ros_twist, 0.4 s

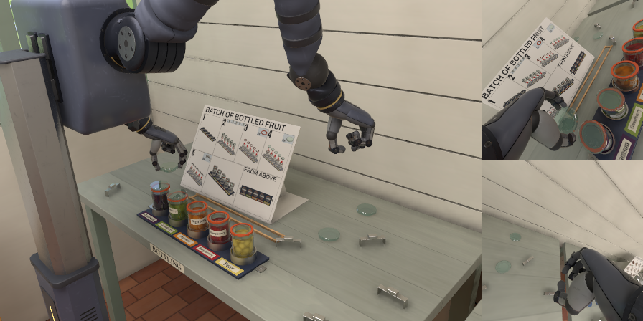R 371 -471 321, 0 0 -100, 91 -42 0, 6, tips 18 32 106, 18 62 108, 6 43 74, -10 40 66, -21 39 59. L 295 126 152, 0 0 -100, -87 49 0, 53, tips 15 -12 125, 24 -79 125, 7 -81 125, -10 -43 56, -22 -42 51. Base. Camera -391 -964 700, 62 68 -40, 72 -69 -6

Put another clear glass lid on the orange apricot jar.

right_twist: {linear: {x: 0.000, y: 0.000, z: 0.000}, angular: {x: 0.00, y: 0.00, z: 0.00}}
right_gripper: {position: 0.006}
right_thumb: {thumb_x: 0.000, thumb_y: 0.000, thumb_z: 0.000}
right_index: {index_x: 0.000, index_y: 0.000, index_z: 0.000}
right_middle: {middle_x: 0.000, middle_y: 0.000, middle_z: 0.000}
right_ring: {ring_x: 0.000, ring_y: 0.000, ring_z: 0.000}
right_little: {little_x: 0.000, little_y: 0.000, little_z: 0.000}
left_twist: {linear: {x: -0.059, y: -0.230, z: 0.001}, angular: {x: 0.00, y: 0.00, z: -0.32}}
left_gripper: {position: 0.039}
left_thumb: {thumb_x: 0.000, thumb_y: 0.000, thumb_z: 0.000}
left_index: {index_x: 0.000, index_y: 0.000, index_z: 0.000}
left_middle: {middle_x: 0.000, middle_y: 0.000, middle_z: 0.000}
left_ring: {ring_x: 0.000, ring_y: 0.000, ring_z: 0.000}
left_little: {little_x: 0.000, little_y: 0.000, little_z: 0.000}
cmd_vel: {linear: {x: 0.000, y: 0.000}, angular: {z: 0.000}}
